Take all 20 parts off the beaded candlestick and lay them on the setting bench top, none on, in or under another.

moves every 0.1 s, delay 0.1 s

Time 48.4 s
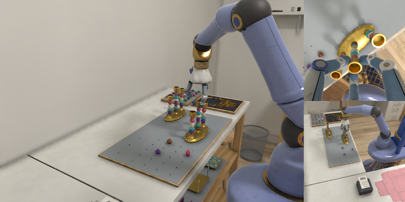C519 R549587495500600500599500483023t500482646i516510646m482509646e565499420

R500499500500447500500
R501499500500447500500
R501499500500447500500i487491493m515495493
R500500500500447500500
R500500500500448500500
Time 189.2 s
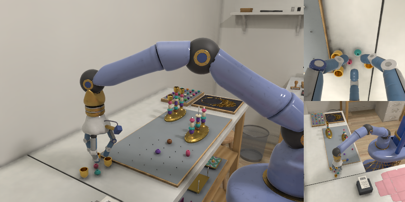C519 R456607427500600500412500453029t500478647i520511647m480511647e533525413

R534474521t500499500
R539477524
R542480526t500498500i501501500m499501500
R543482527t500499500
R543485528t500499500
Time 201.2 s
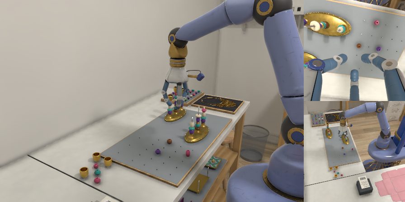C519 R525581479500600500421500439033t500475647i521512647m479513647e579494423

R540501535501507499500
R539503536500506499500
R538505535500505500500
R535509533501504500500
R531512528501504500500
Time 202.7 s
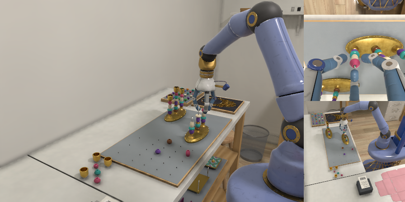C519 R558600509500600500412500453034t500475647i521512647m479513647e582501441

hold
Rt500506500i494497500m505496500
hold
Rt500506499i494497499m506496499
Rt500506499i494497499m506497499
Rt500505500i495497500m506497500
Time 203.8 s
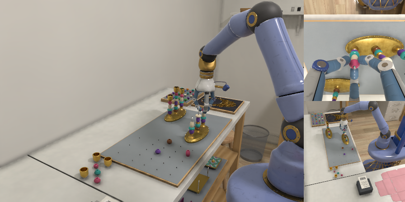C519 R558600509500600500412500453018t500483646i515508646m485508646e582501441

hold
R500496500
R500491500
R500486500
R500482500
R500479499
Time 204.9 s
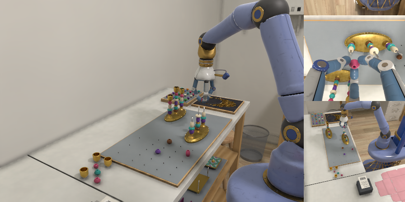C519 R555586507500600500412500452018t500483646i514508646m486508646e584498435

R467491471
R463494469500497500500
R461497466499496500500
R460499465499496500500
R460500465500497500500
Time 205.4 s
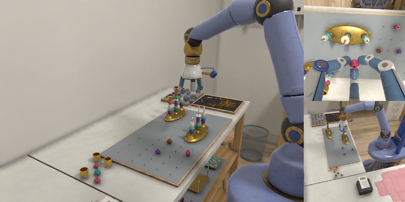C519 R537582491500600501414501448018t500483646i514508646m486508646e581495427

R460502465500496501500
R460504465499496501500
R460506466499496500500
R459507465500495500500
R460508465500495501500
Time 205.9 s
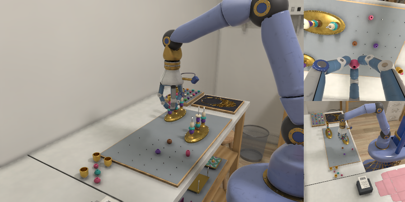C519 R515583472500600501418501442018t500483646i514508646m486508646e575495422

R461509466500496501500
R461511468499496500500i493497497m506495497
R461512468499495500500
R462514467500496501500e475511494
R463516467500496501500
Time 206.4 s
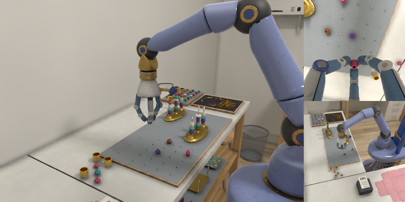C519 R494589453501600500424501436018t500483646i514508646m485508646e564500421

R463517468500496501500
R464520470500497501500
R466523471500497501500
R469526474500497501500
R474527478500498501500
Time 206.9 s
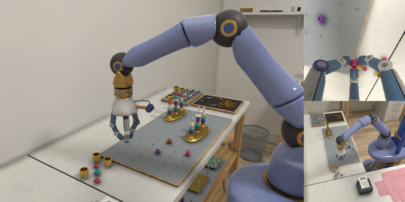C519 R475599436501600501428501431018t500483646i514508646m485508646e549509418

R481526483
R487525489500499501500
R493522495
R497519497
R500516499
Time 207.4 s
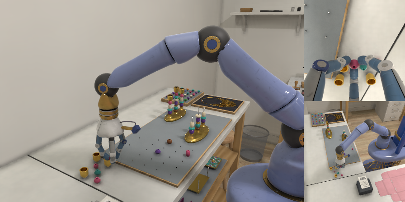C519 R465613428500600501430500429018t500483646i514508646m485508646e539518416

R500515500
R500514500
R501514500
R501511500
R500508500
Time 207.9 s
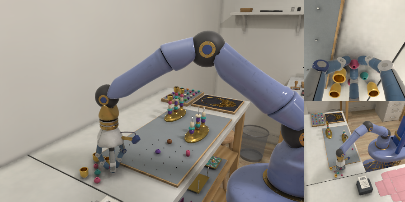C519 R465621427500600500430500429018t500483646i514508646m485508646e537521416

R500504500
hold
hold
Rt500502499i497498499m503498499
Rt500499500i500499500m500499500
Ri501501500m499500500
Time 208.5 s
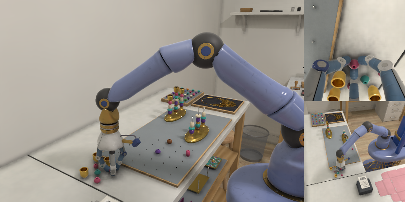C519 R465623427500600500430500429018t500483646i514508646m485508646e536521417

Rt500499500i501501500m498501500
Rt500498500i502502500
Rt500497500i503502500m497502500
Ri503502500
Rt500498500m497502500
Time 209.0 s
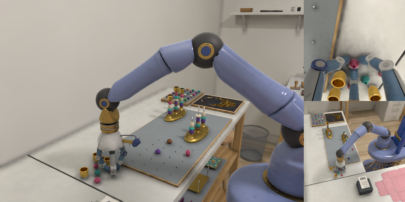C519 R465623427500600500430500429022t500480646i516509646m484508646e536521417

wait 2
Rt500499500
Ri501501501
hold
R500498500t500501500m499500501
R501495500m500500501
R500489500i501501500
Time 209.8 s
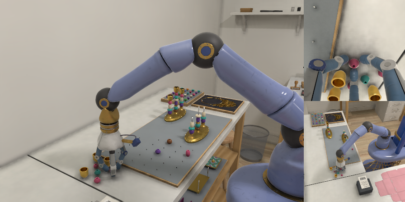C519 R465623427500600500430500429028t500478646i518511647m480510647e536521417

R500483500m501500500
R500479500t500499501
R501477501m500501500
R504475504
R509473507
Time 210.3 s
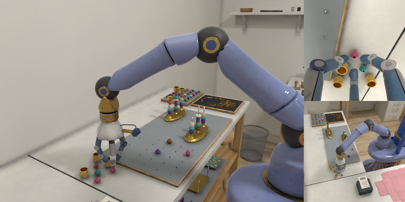C519 R466613428499600501430500429028t500478647i519511647m481511647e539518416

R517471513500501500500
R525471519500503499500
R530471524500503499500t500499500i501500500m499501500
R534474528500503500500
R537477530500504500500t500498500i502501500m498501500
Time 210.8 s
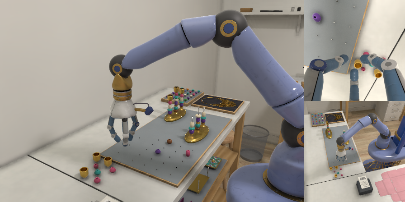C519 R477598437499600501427500431029t500477647i519511647m480511647e550508418

R539480531500505499500
R539482531500505499500t500498500i502501500m498501500
R539485531499505499500
R540487531499505499500t500498500i502501500
R540488532500505499500
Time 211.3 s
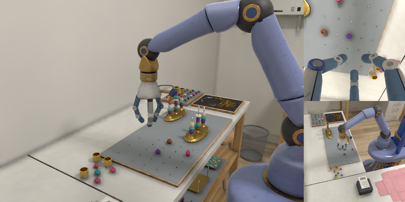C519 R498588454499600500421499438034t500475647i522512647m478513647e566498420

R541488531500505499500
R542490531500505499500
R541491532500505499500
R541492533500505499500
R541494533501504499500
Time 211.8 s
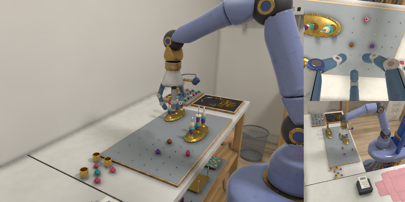C519 R520582472499600500416499446036t500474647i523513647m478513647e577494420

R541496533501504500500
R539498531500504500500
R536500528500503499500
R530502525500502499500
R526504521
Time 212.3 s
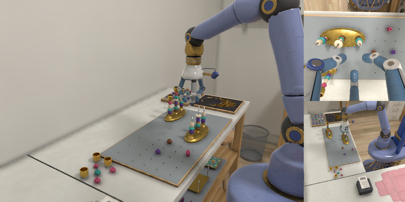C519 R541581488500600500413500451036t500474647i523513647m478513647e583493423

R521507517501501500500
R515510512
R508514507
R503518503
R501521500
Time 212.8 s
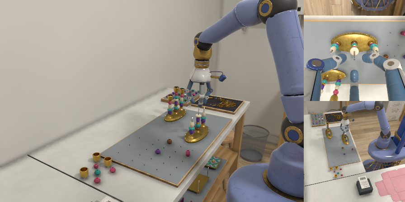C519 R549587496499600500412500452036t500474647i523513647m478513647e584494428

R500522499
R500521499
R499520500
R500517500
R500512500
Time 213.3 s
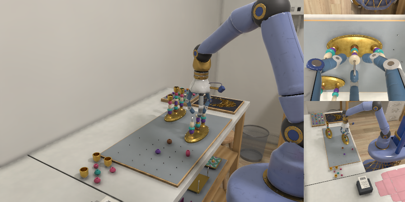C519 R549598495500600500412500452036t500474647i523513647m478513647e582496431

R500506500500500500500
hold
hold
Rt500504500i497499500m503498500
Rt500506500i496497500m505497500
Rt500506500i496497500m505497500
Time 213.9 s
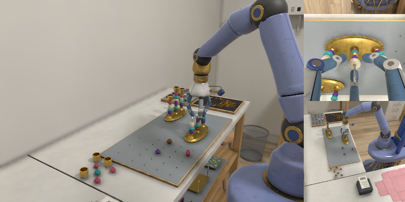C519 R549601495500600500412500452035t500475647i522513647m478512647e581497433

Rt500506500i496497500m505497500
Rt500506500i495498500m505497500
Rt500501500i495498500m503498500
Rt500503498i497498498m505498497
Rt500507496i493496496m509495495
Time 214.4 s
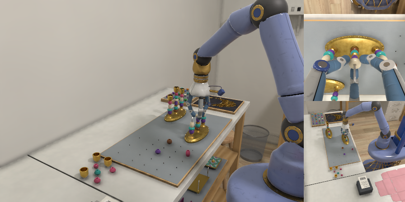C519 R549601495500600500412500452023t500481648i518510647m483509648e581497432

hold
hold
R500496500t500506498
R500492500m507495496
R500486500
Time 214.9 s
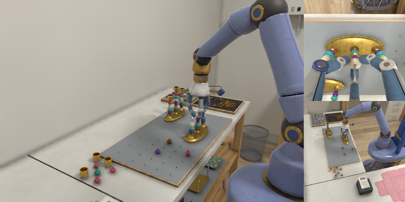C519 R549600495500600500412500452022t500482647i517510646m484509647e581497432

R500482500
R500479499
R500478500
R500478500
R500479499
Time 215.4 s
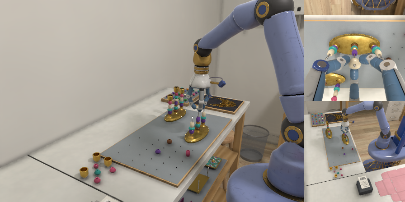C519 R549590495500600501412500452022t500482647i517509646m484509646e583495429

R496483497
R491488493
R485493487
R480495482500501500500
R475497477
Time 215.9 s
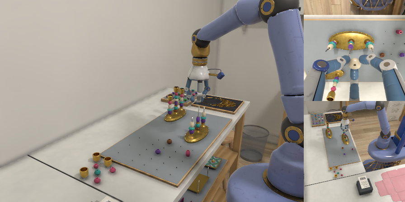C519 R545583492500600501412500452021t500482647i517510646m484509646e584494425

R472499473499502500500
R468501470499503500500
R464501467500503500500
R462502464500503500500
R462503464500503500500
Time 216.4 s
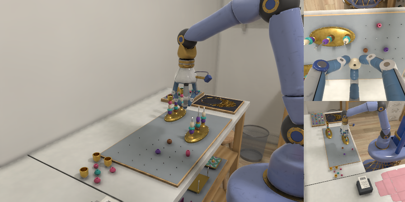C519 R529582477500600501410500456021t500482647i517510646m484509646e581493420

R462505465499504500500
R463506465499504501500
R462507465500504501500
R462507466500504501500
R462510465499504501500
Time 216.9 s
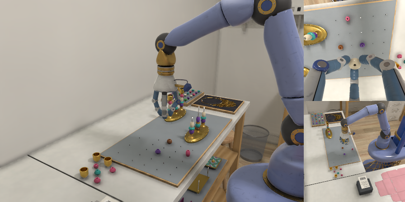C519 R509585457500600501407501463021t500482647i517510646m484509646e574494417

R463511465500504501500m506495497
R464512465500504500500e475510492
R463513466500504500500
R463515467500504501500
R464517467500503501500
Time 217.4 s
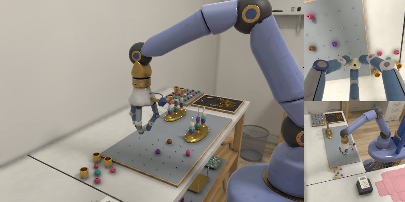C519 R489591438501600501405501470021t500482647i517510646m484509646e561499414

R466520468500503501500
R468523470500503501500
R473525474499502501500
R477526479499502501500
R483526485
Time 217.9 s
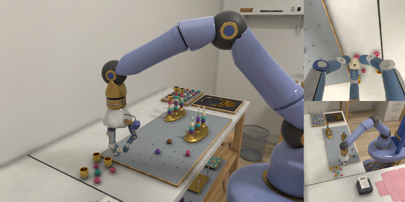C519 R472602422501600500403501476021t500482647i517510646m484509646e546509410

R489525490500501501500
R495521495
R498518498
R500515500
R500514500
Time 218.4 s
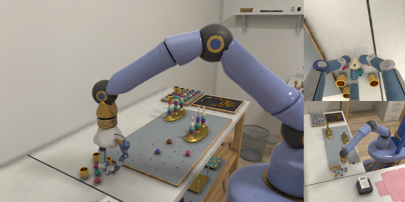C519 R466615416500600500403500477021t500482647i517510646m484509646e539516409

R500514500
R500514500
R500511500
R500507501
R501504500
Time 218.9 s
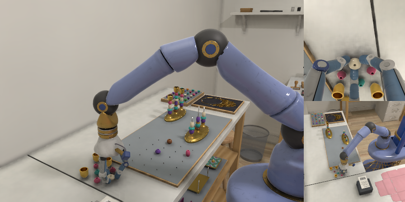C519 R466622416500600500403500477021t500482647i517510646m484509646e537519409

hold
Rt500506497i494495497m506495498
hold
Rt500505498i495496498m504496498
Rt500502499i498499499m501499499
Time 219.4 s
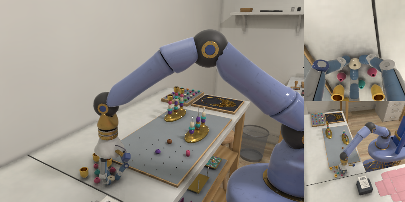C519 R466623416500600500403500477021t500482647i517509646m484509647e536519410

Rt500499500i500501500m499500500
Ri501501500m499501500
Rt500498500i502501500m498501500
Rt500497500i502502500m497501500
Rt500496500i503502500m496502500
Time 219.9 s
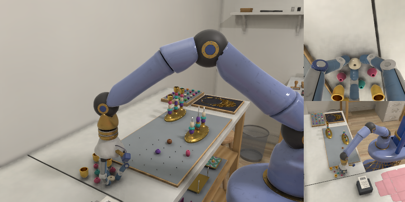C519 R466623416500600500403500477024t500481647i519510646m483510647e536519409

Ri503502500
Rt500497500i503502500m497502500
hold
Ri502501500
Ri500500501
Rt500501499i498499499m502499499
R500500501t500505499i493496498m507496498
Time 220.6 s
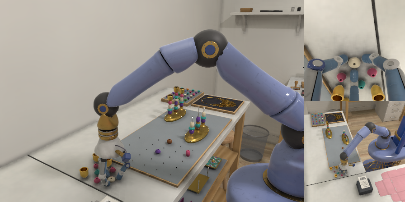C519 R466623416500600500403500477033t500477646i522513646m479512646e536519410

R500497501
R500492500
R500486500t500496502i503502502m496503502
R500481500
R501478500t500496501m495503502
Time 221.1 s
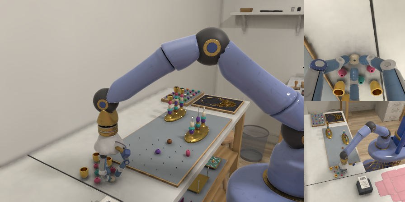C519 R466619416500600500403500477025t500479646i518510646m483510645e537518409

R502477501
R505474505
R511472510500499499500
R519471516500498499500
R525472521500497500500
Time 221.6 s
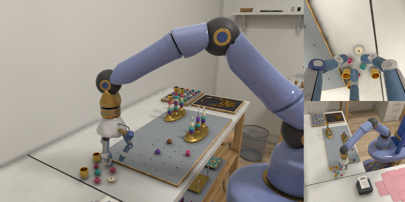C519 R470605419500600500403500476031t500477647i520512647m480512647e543512410

R531475526500497500500
R534477529500497499500
R536480531500496499500
R537483532500495499500
R538486533500495499500
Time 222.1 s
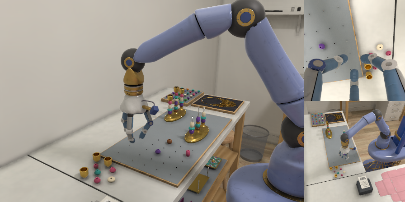C519 R487593435499600500405499470031t500477647i520512647m480512647e558501413

R538488533500495499500t500501500i499499500m501499500
R539490534500496499500
R539491534501496499500
R539492534501495499500
R539493533500495499500
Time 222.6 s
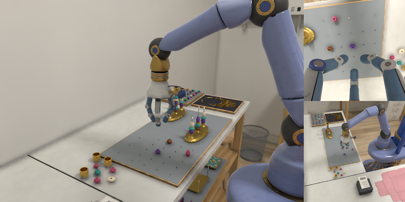C519 R507587453499600501408500462028t500477647i519511647m481511647e573494416

R540496534500496500500m499501500
R540498534500496500500i501500500
R538499532500496499500
R535501530500497499500
R530504526
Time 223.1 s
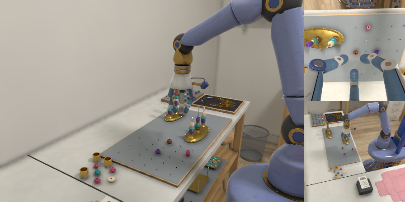C519 R528586471499600500411499454029t500478647i520511647m480511647e581492418

R527507522501499499500
R521509518501499499500
R515511513
R509515507
R504518503
